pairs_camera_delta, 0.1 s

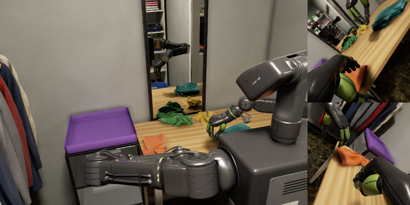R 295 169 1149, -11 87 48, -99 -12 -1, 0, tips 14 43 123, 21 51 126, 4 49 124, -13 51 122, -28 53 109. L 139 290 1049, 3 78 63, -19 62 -76, 75, tips 15 -2 125, 21 -92 125, 4 -92 125, -13 -92 122, -27 -94 108. Base. Camera 1580, -6 -92 -40

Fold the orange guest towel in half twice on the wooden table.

R: position x=+0 y=+0 z=+0 thumb thumb_x=+2 thumb_y=+14 thumb_z=-6 index index_x=-1 index_y=-9 index_z=-3 middle middle_x=+0 middle_y=-3 middle_z=-2 ring ring_x=+0 ring_y=+0 ring_z=+0 | L: position x=-6 y=+3 z=+13 rotation rx=+1.6 ry=-7.3 rz=-3.6 grip=+6 thumb thumb_x=+0 thumb_y=+4 thumb_z=+0 index index_x=+0 index_y=-4 index_z=+0 middle middle_x=+0 middle_y=-3 middle_z=+0 ring ring_x=+1 ring_y=-4 ring_z=+0 little little_x=+0 little_y=-4 little_z=-2 | base forward=+0 left=+0 turn_left=+0.0
